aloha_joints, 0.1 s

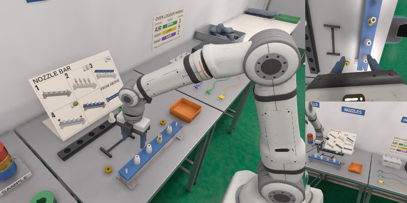R joints -13 19 108 0 54 -83, 532 113 131, 0 0 -100, -99 -11 0, 68. Torso joints 455. Base. Camera 205 504 716, 43 -66 -61, -82 -57 4
[-0.235, 0.325, 1.876, -0.003, 0.939, -1.445, 0.62, 0.455, 0.000, 0.000, 0.000]

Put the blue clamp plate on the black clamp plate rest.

[-0.147, 0.251, 1.991, -0.003, 0.899, -1.419, 0.62, 0.455, 0.000, 0.000, 0.000]
